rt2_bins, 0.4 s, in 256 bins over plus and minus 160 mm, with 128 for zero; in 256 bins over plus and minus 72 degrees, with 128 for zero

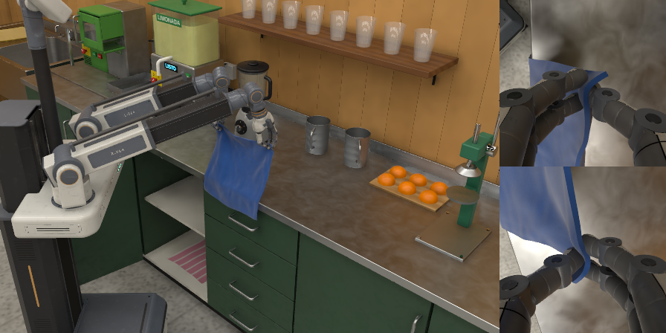R 754 78 1114, 27 17 -95, 68 66 32, 0, tips 0 -7 146, 12 4 148, -12 4 147. L 553 255 1113, -6 28 -96, 71 69 15, 0, tips 0 6 146, 12 -4 147, -12 -5 147. Camera 629 -1809 2073, 2 87 -49, 100 -2 1

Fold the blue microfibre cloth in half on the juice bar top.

0 159 161 128 141 111 125 255 128 128 128 128 128 128 128 128 128 160 168 127 126 133 128 255 128 128 128 128 128 128 128 128 128
